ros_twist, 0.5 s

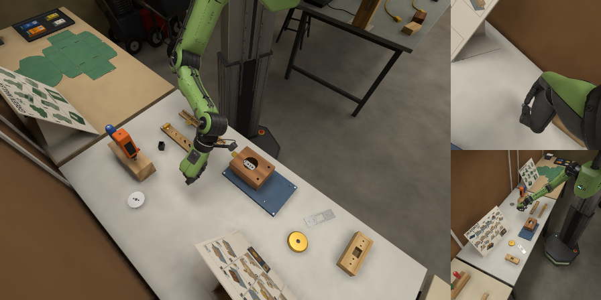R 427 -457 84, -9 0 -100, 44 -90 -4, 0, tips 17 36 107, 19 53 108, 6 44 65, -10 42 58. Base. Camera 790 -511 806, -49 22 -84, 40 91 1

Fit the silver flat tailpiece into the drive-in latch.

twist: {linear: {x: 0.008, y: 0.197, z: 0.035}, angular: {x: 0.28, y: -0.03, z: 0.07}}
gripper: {position: 0.000}
thumb: {thumb_x: 0.000, thumb_y: 0.000, thumb_z: 0.000}
index: {index_x: 0.000, index_y: 0.000, index_z: 0.000}
middle: {middle_x: 0.000, middle_y: 0.000, middle_z: 0.000}
ring: {ring_x: 0.000, ring_y: 0.000, ring_z: 0.000}
cmd_vel: {linear: {x: 0.000, y: 0.000}, angular: {z: 0.000}}
